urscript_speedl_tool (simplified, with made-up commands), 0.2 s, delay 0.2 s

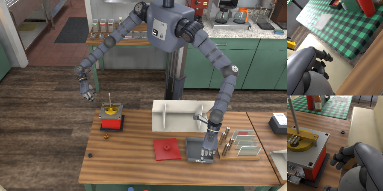R -344 1048 1198, 52 85 -7, -9 -2 -100, 41, tips 15 19 124, 24 75 125, 6 75 125, -10 40 66, -21 39 60. L 348 1042 725, 3 100 0, 37 -1 93, 72, tips 15 12 123, 15 -105 123, 6 -44 74, -10 -40 66, -21 -39 60. Base. Camera 2000, 1 65 76, 100 -1 0

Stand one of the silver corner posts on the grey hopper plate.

right: speedl(in_tool([0.000, 0.000, 0.000, 0.00, 0.00, 0.00]), a=5)
right: rq_move(146)
right: set_thumb([0.000, 0.000, 0.000])
right: set_index([0.000, 0.000, 0.000])
right: set_middle([0.000, 0.000, 0.000])
right: set_ring([0.000, 0.000, 0.000])
right: set_little([0.000, 0.000, 0.000])
left: speedl(in_tool([-0.054, 0.029, -0.015, 0.04, 0.02, 0.02]), a=5)
left: rq_move(64)
left: set_thumb([0.000, 0.000, 0.000])
left: set_index([0.000, 0.000, 0.000])
left: set_middle([0.000, 0.000, 0.000])
left: set_ring([0.000, 0.000, 0.000])
left: set_little([0.000, 0.000, 0.000])
set_base([0.000, 0.000, 0.00])
